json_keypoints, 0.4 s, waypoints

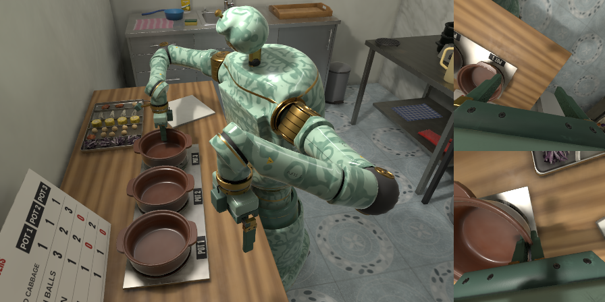R 369 -252 71, 1 3 -100, -32 -95 -3, 8. L 400 421 253, 0 0 -100, 0 100 0, 110. Base. Camera 613 823 794, -35 -72 -60, -89 45 -1
{"right": {"points": [367.9, -256.0, 191.1, 373.6, -239.1, 71.7, 364.6, -265.3, 70.7]}, "left": {"points": [400.2, 420.7, 373.3, 400.0, 485.7, 253.3, 400.1, 355.7, 253.3]}, "base": [0.0, 0.0, 0.000]}

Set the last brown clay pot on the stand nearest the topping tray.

{"right": {"points": [365.2, -258.9, 189.6, 371.6, -241.5, 70.6, 364.7, -260.2, 69.2]}, "left": {"points": [400.5, 420.9, 372.9, 400.4, 485.8, 252.9, 400.5, 355.8, 252.9]}, "base": [-0.1, 0.0, 0.000]}
